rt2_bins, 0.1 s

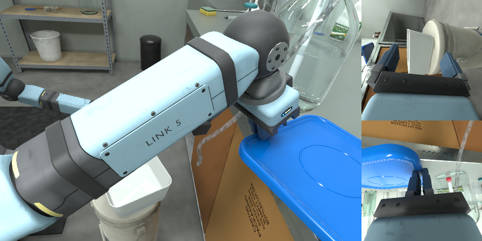R 875 -200 964, 45 20 -87, -40 92 1, 8. L 478 207 546, 5 -98 -21, -1 21 -98, 94. Camera 678 -487 1199, 13 79 -60, 99 -11 8

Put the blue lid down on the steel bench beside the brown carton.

0 142 124 125 128 128 128 255 128 128 128 128 128 128 0
